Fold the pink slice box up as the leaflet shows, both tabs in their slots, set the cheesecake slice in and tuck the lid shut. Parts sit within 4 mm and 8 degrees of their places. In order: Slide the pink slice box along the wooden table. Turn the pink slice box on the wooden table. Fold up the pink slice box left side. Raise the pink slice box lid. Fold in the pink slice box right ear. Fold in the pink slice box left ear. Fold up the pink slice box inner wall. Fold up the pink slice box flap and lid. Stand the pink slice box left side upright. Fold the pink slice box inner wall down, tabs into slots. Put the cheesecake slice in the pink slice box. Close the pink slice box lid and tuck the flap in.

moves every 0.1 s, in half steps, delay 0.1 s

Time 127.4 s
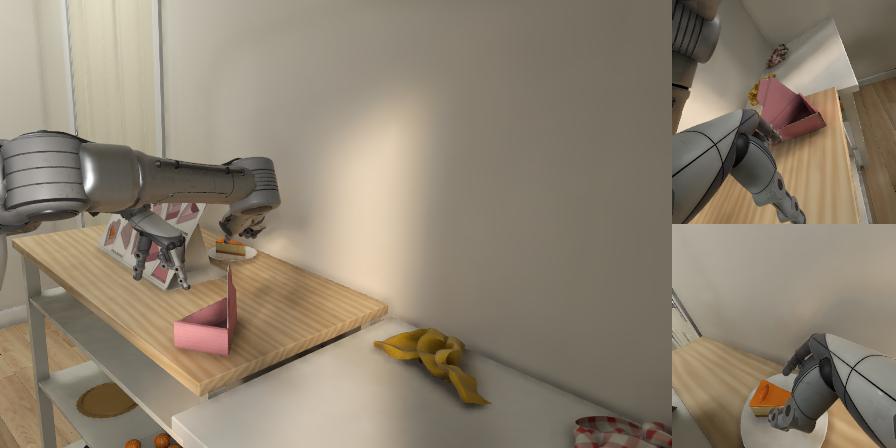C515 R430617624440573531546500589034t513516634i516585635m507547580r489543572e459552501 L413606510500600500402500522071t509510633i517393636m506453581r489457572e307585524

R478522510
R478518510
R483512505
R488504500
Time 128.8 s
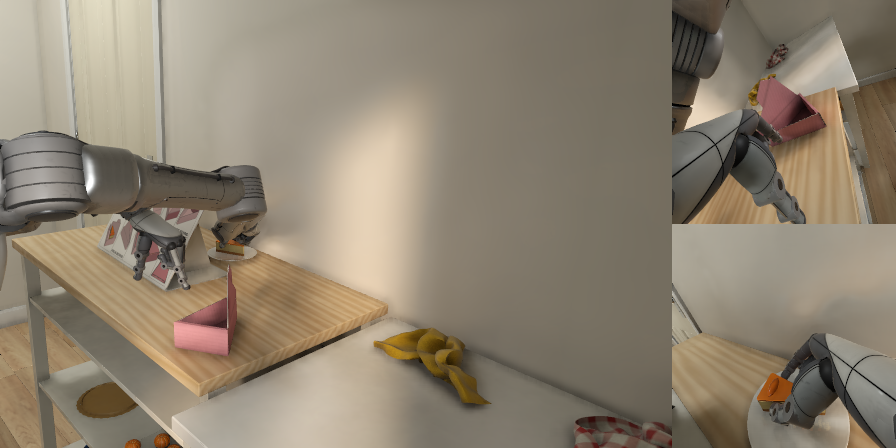C515 R426622627440574531547500588024t514521634i516575635m507547580r490543571e454556504 L413606510500600500402500522071t509510633i517393636m506453581r489457572e307585524

Rt500505500i500498499m500500499r500500499
Rt501512499i501497498m500500497r500500497
Rt501510500i501500499m500500496
Rt500507500i500496499r500500497
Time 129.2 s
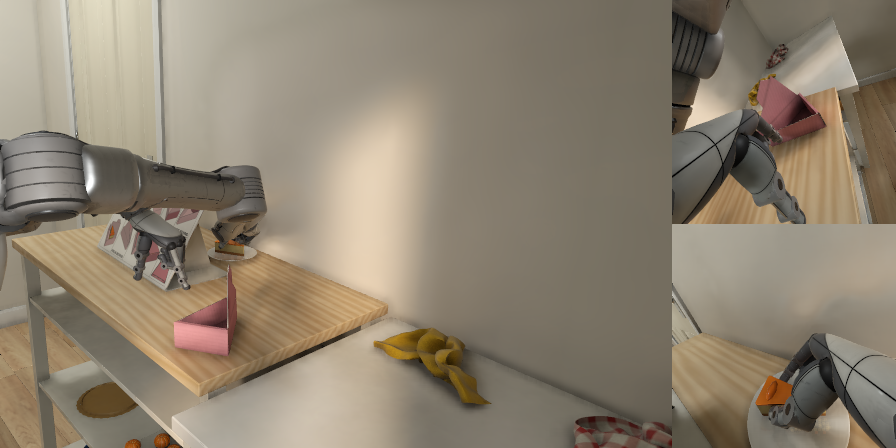C515 R426622627440574532547500588022t514521634i517571635m507547579r490544569e454556504 L413606510500600500402500522071t509510633i517393636m506453581r489457572e307585524

Rt500506499i500495499m500500497r500500497
Rt500505499m500500497r500500497
Rt500504499i501497499m500500497r500501497
Rt500504500
Rt499504500i500498500r500501500
Rt500504500
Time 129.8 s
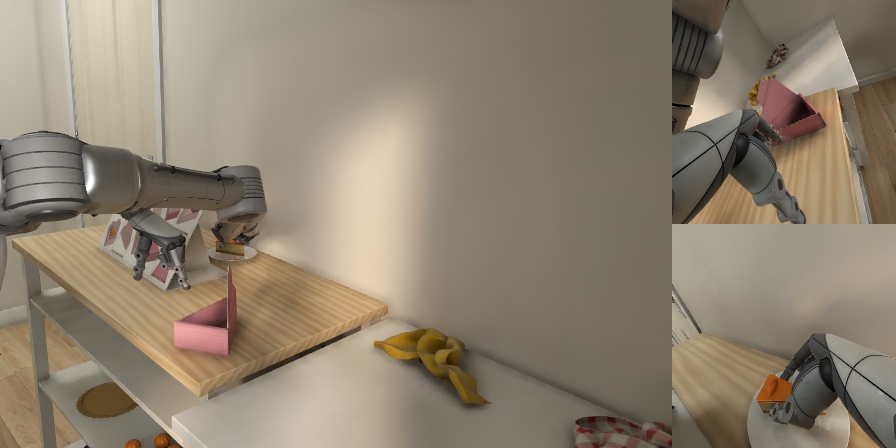C515 R426621627440573532547500588020t514523634i517571635m507547573r489545565e454556504 L413606510500600500402500522071t509510633i517393636m506453581r489457572e307585524

hold
R495498495
Rt499503499
Rt499503499
Rt500505499i501495499
Rt499505499
Rt499505500
R495490493t499505499
R498480491t499504499
R502472490t499504499
